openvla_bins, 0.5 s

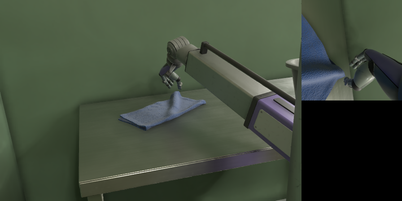R 99 -62 1224, 43 67 60, -70 -17 69, 38, tips 15 21 122, 21 73 123, 4 74 123, -12 75 119, -28 76 108. Camera 388, -6 -95 -31

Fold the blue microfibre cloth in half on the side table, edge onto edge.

125 108 119 110 113 142 103 128 128 128 128 128 128 128 128 128 128 128 128 128 128 128
